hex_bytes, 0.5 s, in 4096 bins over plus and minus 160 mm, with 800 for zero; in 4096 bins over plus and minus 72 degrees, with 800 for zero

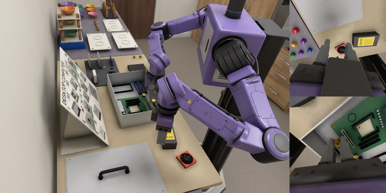R 95 645 785, 1 100 1, -99 1 11, 17. L 106 570 499, 0 100 0, 18 0 98, 40. Base. Camera 740, 5 62 78, 100 -8 0

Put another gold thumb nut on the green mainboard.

8547E69077FD7FE7DFFFF80080080080080080093B800800800
